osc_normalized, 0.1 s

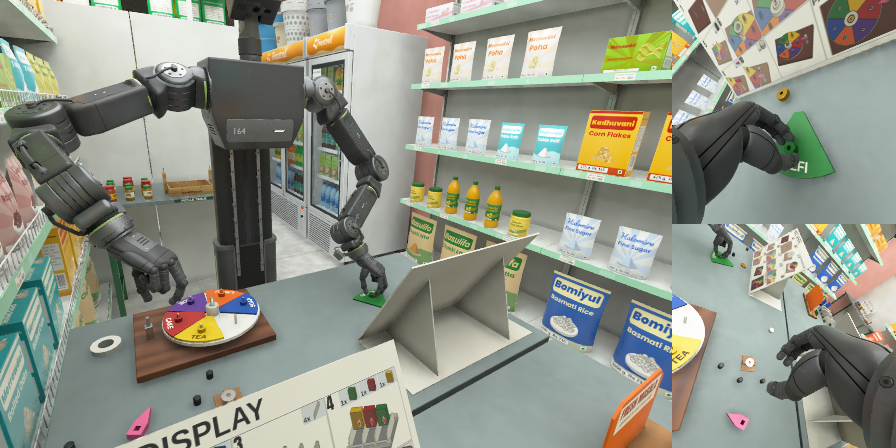R 521 -320 231, 1 0 -100, 49 87 0, 31, tips 12 17 105, 20 61 106, 5 61 106, -8 34 56, -18 33 50. L 384 235 22, -1 -1 -100, -76 -64 1, 18, tips 13 -24 104, 20 -52 106, 5 -56 105, -8 -34 55, -18 -33 50. Base. Camera 1103 -332 540, -81 49 -32, 51 86 3

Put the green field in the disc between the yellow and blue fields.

[0.000, 0.000, 0.000, 0.000, 0.000, 0.000, 0.22, 0.000, 0.000, 0.000, 0.000, 0.000, 0.000, 0.000, 0.000, 0.000, 0.000, 0.000, 0.000, 0.000, 0.000, 0.000, 0.001, 0.000, -0.005, 0.000, 0.000, 0.000, 0.77, 0.000, 0.000, 0.000, 0.000, 0.013, -0.003, 0.000, 0.007, 0.000, 0.000, 0.000, 0.000, 0.000, 0.000, 0.000, 0.000, 0.000, 0.000]
